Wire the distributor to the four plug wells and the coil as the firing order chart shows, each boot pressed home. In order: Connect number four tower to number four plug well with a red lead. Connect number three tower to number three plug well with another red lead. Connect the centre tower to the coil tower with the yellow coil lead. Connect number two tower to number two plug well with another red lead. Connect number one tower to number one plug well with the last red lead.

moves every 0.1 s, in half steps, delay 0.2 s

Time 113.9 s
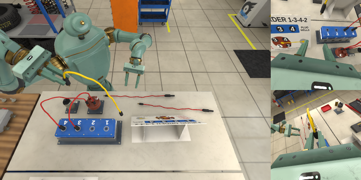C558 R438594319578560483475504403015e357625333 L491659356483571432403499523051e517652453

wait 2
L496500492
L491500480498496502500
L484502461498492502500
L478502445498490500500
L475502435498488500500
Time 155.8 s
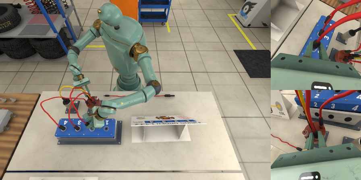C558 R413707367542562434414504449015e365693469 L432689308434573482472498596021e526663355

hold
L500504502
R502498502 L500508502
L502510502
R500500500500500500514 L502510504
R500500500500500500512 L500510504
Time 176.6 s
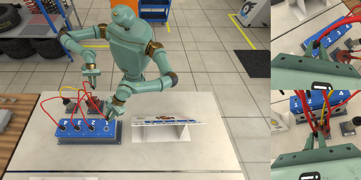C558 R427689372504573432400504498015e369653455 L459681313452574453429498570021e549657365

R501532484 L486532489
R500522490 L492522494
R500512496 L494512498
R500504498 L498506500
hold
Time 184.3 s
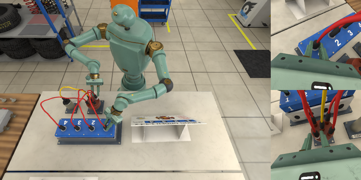C558 R427707367502570429400503499027e370667452 L453705309450570449427499569021e547670364

hold
hold
L500498502502500496500
L500496502
hold
L500496502
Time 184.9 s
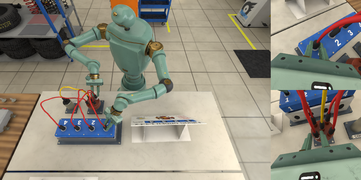C558 R427707367502570429400503499027e370666452 L453705309451571449428499569021e546669364

hold
hold
L500498502
L500502502500500500515
L500502502500500500514
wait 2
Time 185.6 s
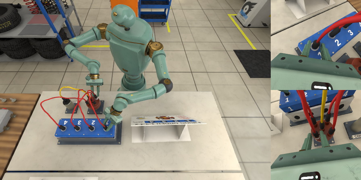C558 R427707367502570429400503499027e370666452 L453705309451571450428499569035e546669364

hold
R502494506 L506494504
R501488514 L510486508
R501478524 L515476517
R501466532 L521468523
R500454542 L529454531
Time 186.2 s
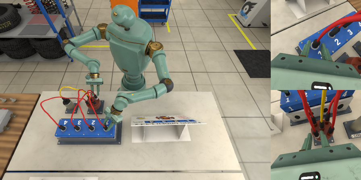C558 R427706368502570429400502499027e370666452 L454704310451571450428499569035e547669364

R502442550 L534440536
R499430556 L538428538
R497422558500500500540 L540422538502500498540
R498414554500500500540 L541418532502500498540
R496408550502500500540 L541416526500500500540
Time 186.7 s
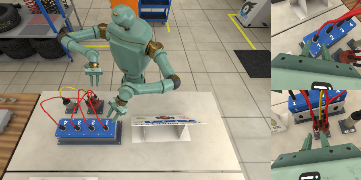C558 R427689383502570429400503499045e365654461 L464687320451571450427499569043e558661367

R494406548502500500523 L541416520500500500517
R494404546 L543416518
R494404546 L541416518e525462515
R492406544 L541420516
R494414540 L537426516
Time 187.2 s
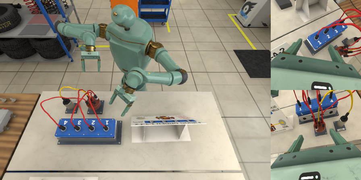C558 R425664395502570429400503499090e364638473 L475664325451571450427499569090e566652370

R494426534 L531438513
R495442524 L524452509
R497460518 L516468507
R500476510 L510480502
R500488504 L506490500
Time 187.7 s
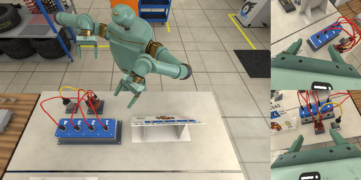C558 R424646403502570429400503499090e365629482 L483649329451571450427499569090e569646373

hold
hold
hold
hold
hold
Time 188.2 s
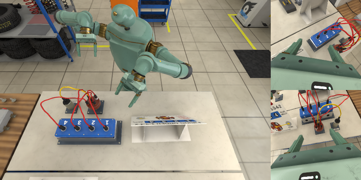C558 R424645404502570429400503499090e365628482 L484648328452572450427499569090e569646373

R500500502
hold
hold
hold
hold
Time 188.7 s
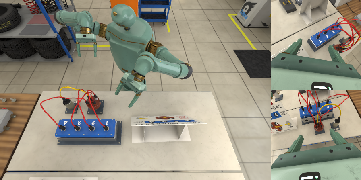C558 R423645404502570429400503499090e365628482 L483648328452572450427499569090e569646373

done
